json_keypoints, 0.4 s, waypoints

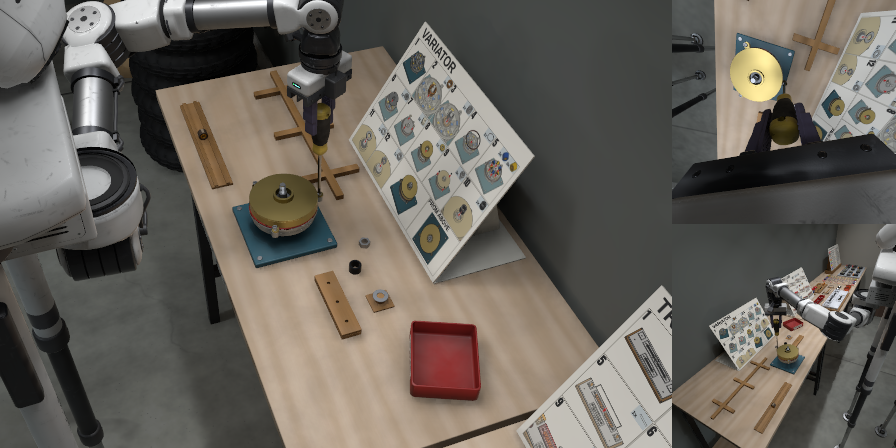R 640 215 1081, 0 0 -100, 88 47 0, 31. Base. Camera 248 -831 1982, 26 64 -72, 93 -36 3
{"arm": {"points": [640.3, 215.5, 1201.4, 617.4, 203.4, 1081.5, 662.3, 227.4, 1081.3]}, "base": [0.0, 0.0, 0.000]}

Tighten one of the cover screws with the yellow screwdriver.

{"arm": {"points": [642.1, 214.4, 1199.4, 632.8, 218.8, 1079.5, 651.2, 210.9, 1079.4]}}
